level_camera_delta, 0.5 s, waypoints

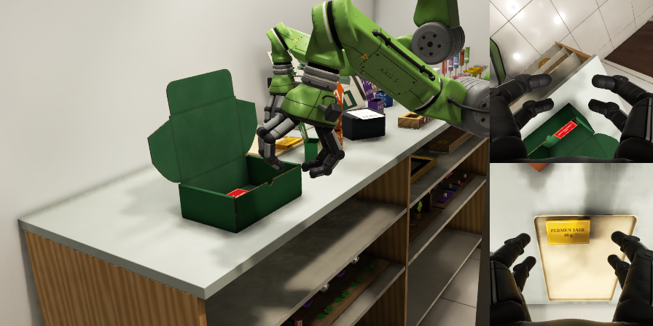R 97 413 1647, 0 100 0, -59 0 -80, 108, tips 19 -62 147, 18 61 147, -18 62 147, -18 -62 147. L 59 309 878, -33 94 -9, -91 -34 -24, 47, tips 18 31 131, 18 -31 130, -18 -31 131, -18 31 131. Base. Camera 1297, -2 31 95, 100 7 0

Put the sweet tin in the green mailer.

R502530498500501500491t500505500i500495500m500496501r500504500 L500500500500500500501i500500500m500500500r500500500 B500500500
